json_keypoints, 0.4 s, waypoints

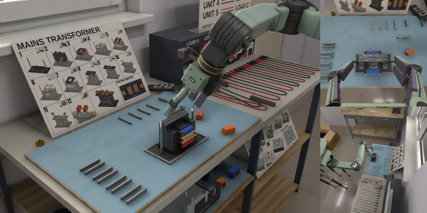R 726 287 137, 50 -8 -86, -15 -99 0, 99. Base. Camera 340 949 512, 51 -74 -44, -82 -57 0
{"arm": {"points": [665.8, 296.2, 240.3, 734.5, 346.0, 136.6, 716.5, 228.0, 136.7]}, "base": [0.0, 0.0, 0.000]}

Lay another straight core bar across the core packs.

{"arm": {"points": [686.3, 241.1, 252.2, 765.9, 278.6, 148.7, 719.8, 159.9, 148.6]}, "base": [0.2, 0.1, 0.000]}
